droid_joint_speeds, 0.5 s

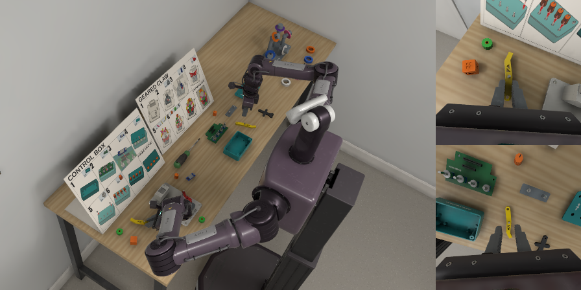R joints 35 84 -51 94 -74 -6 -103, 384 -490 100, 0 0 -100, 35 -94 0, 23. L joints 70 47 -112 109 -40 -58 -29, 471 193 31, 57 15 -81, 27 -96 1, 12. Torso joints 792. Base. Camera 35 914 1674, 18 -58 -79, -88 -45 13

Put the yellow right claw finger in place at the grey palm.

[0.00, 0.00, 0.00, 0.00, 0.00, 0.00, 0.00, 0.79, -0.29, -0.29, 0.59, 0.16, -1.23, -0.26, 0.90, 1.00, 0.000, 0.000, 0.000, 0.000]
